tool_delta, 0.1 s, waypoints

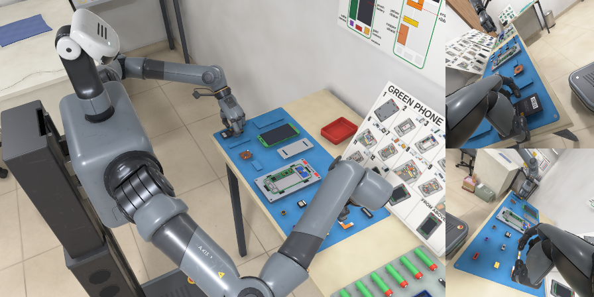R 202 871 648, 0 100 1, -27 -1 96, 9, tips 17 28 107, 25 64 109, 6 44 75, -13 40 67. L -68 969 1112, 0 100 0, -59 0 80, 25, tips 17 -18 108, 26 -75 109, 6 -44 75, -13 -40 67. Base. Camera 981, -7 69 72, 99 11 0

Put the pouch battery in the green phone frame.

R500500499500500500499t500500500i500500500m500500500r500500500 L499501502500500499501t500500500i500500500m500500500r500500499 B500500500
